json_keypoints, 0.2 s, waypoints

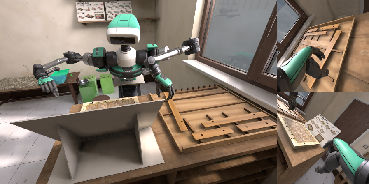R 418 -434 114, 36 32 -88, 66 58 48, 50, tips 15 2 124, 15 91 125, 6 44 74, -9 40 66, -21 40 59. L 485 208 80, 0 0 -100, -58 -82 0, 42, tips 15 -18 124, 24 -75 125, 6 -76 125, -10 -40 66, -21 -39 60. Base. Camera 1102 19 476, -87 5 -49, 9 100 -4
{"right": {"points": [375.0, -472.2, 218.6, 395.3, -454.3, 96.5, 441.6, -413.5, 130.6], "thumb": [15.0, 2.0, 124.3], "index": [15.3, 91.3, 125.4], "middle": [6.4, 43.6, 74.4], "ring": [-9.5, 40.4, 66.3], "little": [-21.5, 39.6, 59.4]}, "left": {"points": [484.4, 208.6, 200.0, 466.9, 182.6, 80.1, 502.6, 233.5, 79.9], "thumb": [14.8, -18.3, 124.5], "index": [23.7, -75.2, 125.2], "middle": [6.3, -75.7, 125.2], "ring": [-10.0, -40.0, 66.3], "little": [-21.1, -39.1, 59.5]}, "base": [0.0, 0.0, 0.000]}

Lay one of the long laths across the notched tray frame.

{"right": {"points": [375.2, -472.5, 218.2, 395.5, -454.4, 96.2, 441.6, -413.8, 130.0], "thumb": [14.9, 1.8, 124.3], "index": [15.3, 91.4, 125.4], "middle": [6.4, 43.6, 74.5], "ring": [-9.5, 40.4, 66.4], "little": [-21.4, 39.6, 59.5]}, "left": {"points": [489.2, 227.5, 198.6, 475.2, 199.4, 78.7, 502.0, 255.3, 78.6], "thumb": [15.0, -18.5, 124.5], "index": [23.6, -75.9, 125.9], "middle": [6.3, -75.8, 125.1], "ring": [-10.1, -40.0, 66.4], "little": [-20.8, -39.1, 59.5]}, "base": [0.0, -0.2, 0.000]}
